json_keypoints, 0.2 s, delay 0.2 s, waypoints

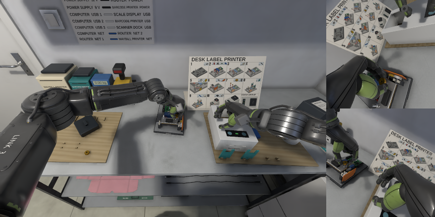R 462 -231 971, 23 26 -94, 96 8 26, 29, tips 15 25 125, 23 69 125, 6 69 125, -10 40 66, -22 39 59. L 547 -63 913, 1 -1 -100, -67 74 -1, 11, tips 17 -34 124, 24 -60 125, 6 -61 125, -10 -40 62, -21 -40 56. Base. Head 0 43. Camera 105 -2 1380, 72 0 -69, 0 -100 0
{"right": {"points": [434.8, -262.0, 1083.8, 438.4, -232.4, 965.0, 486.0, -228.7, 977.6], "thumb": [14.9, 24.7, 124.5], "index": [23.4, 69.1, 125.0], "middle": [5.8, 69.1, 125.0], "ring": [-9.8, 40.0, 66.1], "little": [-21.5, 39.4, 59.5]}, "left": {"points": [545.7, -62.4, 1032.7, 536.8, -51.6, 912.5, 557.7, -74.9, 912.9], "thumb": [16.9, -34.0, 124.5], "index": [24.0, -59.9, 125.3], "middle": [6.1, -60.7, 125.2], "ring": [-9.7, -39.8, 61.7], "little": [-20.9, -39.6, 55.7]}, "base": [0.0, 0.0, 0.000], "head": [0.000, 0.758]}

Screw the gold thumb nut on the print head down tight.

{"right": {"points": [435.0, -262.5, 1083.8, 438.4, -233.0, 965.0, 485.9, -228.8, 977.6], "thumb": [15.0, 24.8, 124.5], "index": [23.5, 69.2, 125.0], "middle": [5.9, 68.5, 124.9], "ring": [-9.9, 40.1, 65.2], "little": [-21.4, 39.5, 59.5]}, "left": {"points": [548.2, -61.1, 1033.5, 545.0, -54.3, 913.3, 553.3, -72.5, 913.8], "thumb": [16.3, -46.6, 120.3], "index": [23.1, -54.4, 123.8], "middle": [6.0, -54.9, 123.0], "ring": [-9.7, -39.8, 58.6], "little": [-20.9, -39.6, 53.7]}, "base": [0.1, -0.6, 0.000], "head": [0.000, 0.763]}
